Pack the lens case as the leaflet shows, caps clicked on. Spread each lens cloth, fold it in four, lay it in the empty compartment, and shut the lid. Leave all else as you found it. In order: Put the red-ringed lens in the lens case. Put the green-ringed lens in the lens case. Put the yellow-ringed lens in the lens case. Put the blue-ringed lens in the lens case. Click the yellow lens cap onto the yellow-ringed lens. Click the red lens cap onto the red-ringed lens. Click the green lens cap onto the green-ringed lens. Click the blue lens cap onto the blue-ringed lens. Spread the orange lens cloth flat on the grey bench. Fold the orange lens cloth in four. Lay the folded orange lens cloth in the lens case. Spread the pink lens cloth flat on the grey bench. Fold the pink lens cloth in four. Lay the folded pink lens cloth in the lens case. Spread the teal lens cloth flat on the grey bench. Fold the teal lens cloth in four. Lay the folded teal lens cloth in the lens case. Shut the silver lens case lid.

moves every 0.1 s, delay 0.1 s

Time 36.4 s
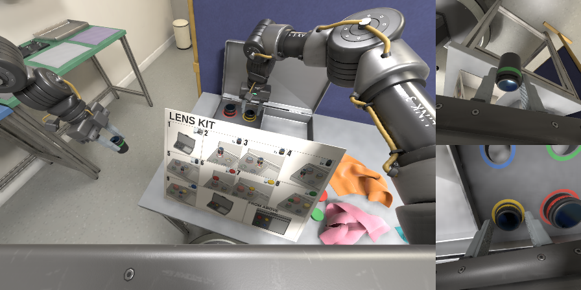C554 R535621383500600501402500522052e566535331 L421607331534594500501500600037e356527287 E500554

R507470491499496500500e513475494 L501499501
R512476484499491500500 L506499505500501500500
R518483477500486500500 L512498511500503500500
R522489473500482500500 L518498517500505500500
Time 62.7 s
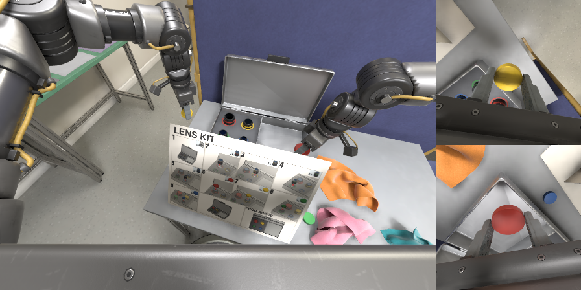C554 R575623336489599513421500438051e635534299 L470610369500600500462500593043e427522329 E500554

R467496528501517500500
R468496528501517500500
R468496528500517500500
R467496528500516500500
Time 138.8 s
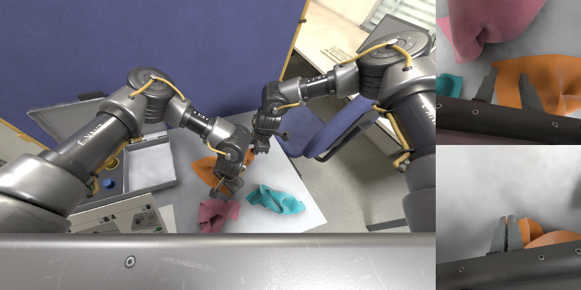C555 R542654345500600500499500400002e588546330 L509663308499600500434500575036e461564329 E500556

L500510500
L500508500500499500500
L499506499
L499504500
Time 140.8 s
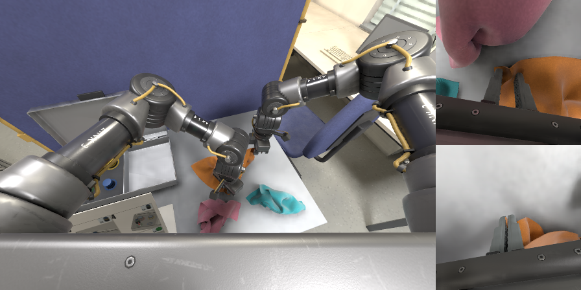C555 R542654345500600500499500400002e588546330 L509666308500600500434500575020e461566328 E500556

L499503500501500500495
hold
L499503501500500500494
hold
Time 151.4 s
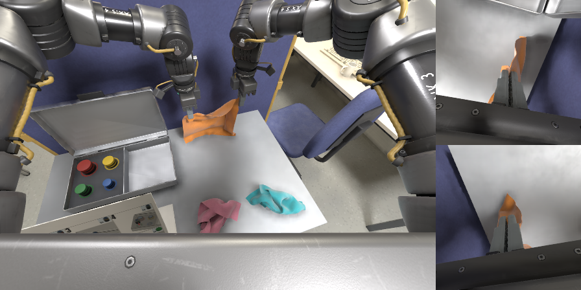C555 R524615374500600500528500404002e565524330 L475616359500600501471499596002e426525330 E500556

R508524476504500502500 L508524478503500501500
R509524476504500502500 L507524479504501501500e504512503
R509524476505500502500 L507525478504501501500e506512503
R508524477505500501500 L507523479504500501500
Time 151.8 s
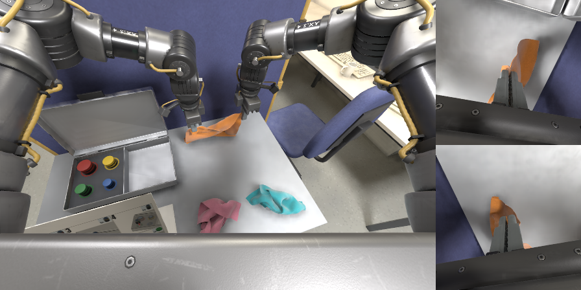C555 R527623366498600505528505404002e573527330 L478624352499600504471496596002e426529331 E500556

R508524477504500501500 L507524479504500501500
R508524477504500501500 L507524480504500501500
R508524477504500502500 L507525480503500501500
R508524477505500502500 L507524479504500501500
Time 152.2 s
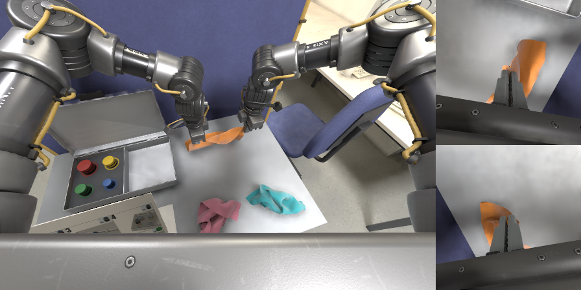C555 R530633357497599511528512405002e581533330 L480634344497599510472490595002e430535333 E500556

R507523477505500502500 L507524479504500502500
R507523476506500502500 L506523479504500502500
R507523476506500502500 L507523479504500501500
R508523477507500502500 L507523479505500501500
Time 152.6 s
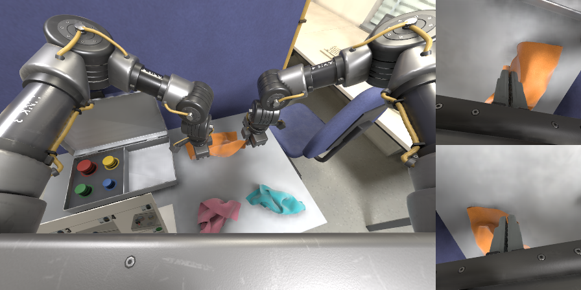C555 R533643347494598519528520406002e588542330 L483644335495599515472484595002e438544334 E500556

R507523477507500502500 L507523478505500501500e525517499
R507523477507500502500 L507524478505500502500
R509522477506500502500 L508523478505501502500
R509523476506500502500 L508523478505500502500
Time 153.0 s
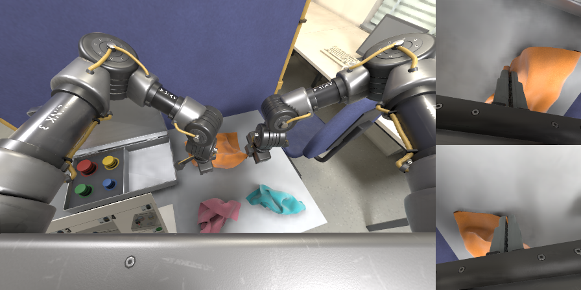C555 R535651339492596527527528408002e590548329 L486652328494598521472478593002e445549333 E500556

R509523476e510533493 L507522478503500501500
R508523477502500500500e512535493 L506521478
R507518483e509527493 L505516483
R505513488e505516496 L504510489
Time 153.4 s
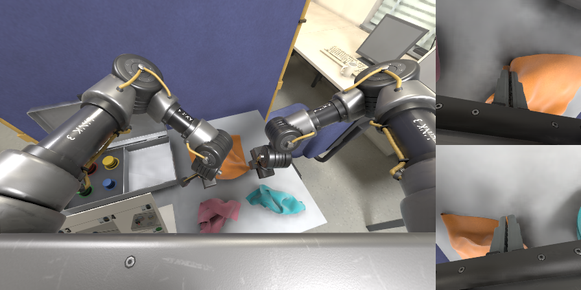C555 R538660330490594532526534410002e594560327 L488661319492596525472474592002e455558331 E500556

Re502507498 L501505495
hold
hold
R500500500
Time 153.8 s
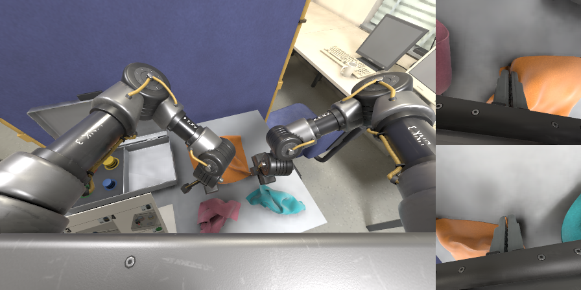C555 R540663327491594533527534410002e596564326 L489664316492597525472474592002e457561330 E500556

hold
R500500498 L501499499
R501500496498500499500 L501499498
R503500492495500499500 L501500496
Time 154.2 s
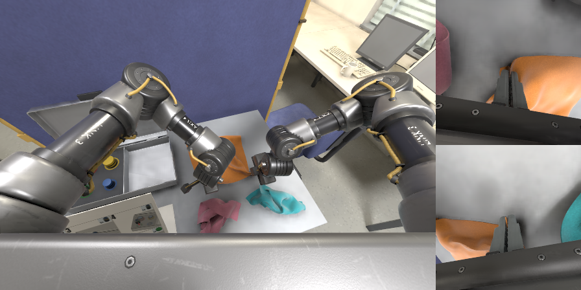C555 R540663326491594532527534410002e596565326 L489664316492597525472474592002e457561330 E500556

R504500488493500498500 L501500495
R504500485492500498500 L502500494
R504499484491499497500 L502499494
R504499487492500497500 L502500494
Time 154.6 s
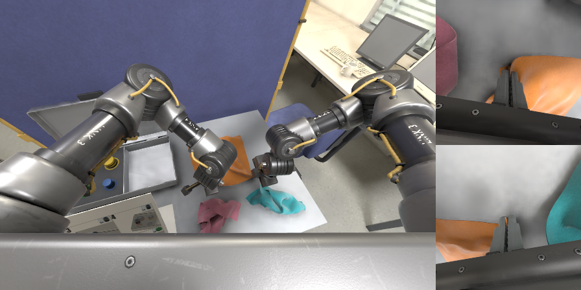C555 R541663322493597524527525407002e595563327 L490664314492597525472474592002e458562330 E500556

R503499491494500498500 L501500495
R501500495
L500500499
R500500499499500500500
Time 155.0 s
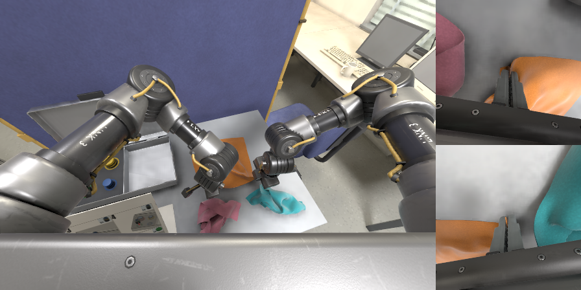C555 R542663318495598517528518406002e594562327 L490664312492597525472474593002e460562329 E500556

hold
hold
R500499500500500500516 L500499500500500500516
R500498500500500500533 L500498500500500500532
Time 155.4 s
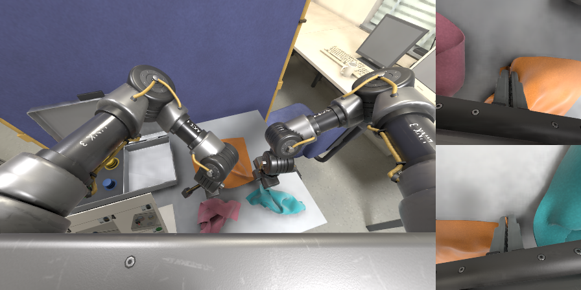C555 R542663318495599516528517405002e595562327 L490664312492597525472474593002e460562329 E500556

R500497500 L500497500
R500496500 L500496500
hold
hold
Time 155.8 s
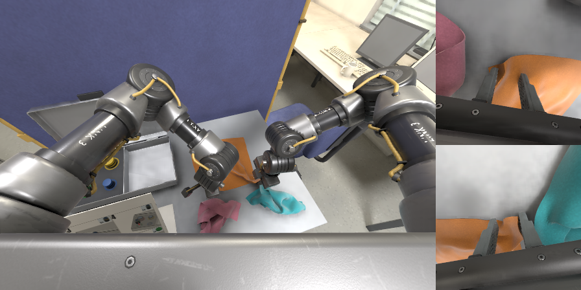C555 R542662318495599516528517405035e595561327 L490663312492597525472474593034e460561329 E500556

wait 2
R501494500e498492501 L499495499
R502487501 L498488499
R503478502 L496480499
R504474503 L494476500
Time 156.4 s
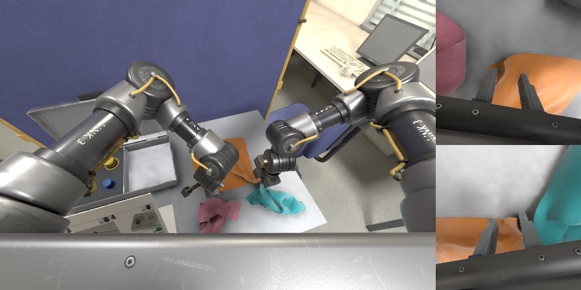C555 R543660318495599516528517406035e595559327 L490661312492597525472474593034e460560329 E500556

R506472506 L491474500499500499500e489475505
R507474509498500499500 L488475501496500499500e483469506
R506477512496500498500 L484477503493500498500e471471507
R506480515494500498500 L481478504491500498500
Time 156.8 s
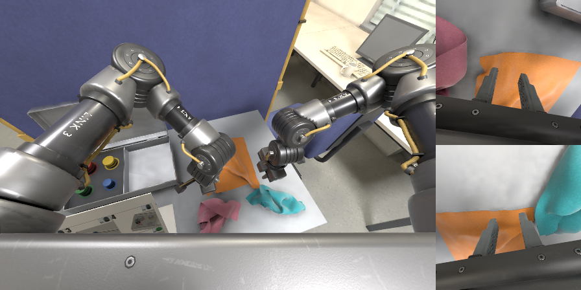C555 R545649321496599515528516405035e598547327 L486650313493597522472477593034e453547332 E500556

R507481516493500498500 L478479505490500497500
R508482517493500498500 L478480505490500497500
R508483516493500498500 L478480505490500497500
R508483515494500498500 L479480505491500497500
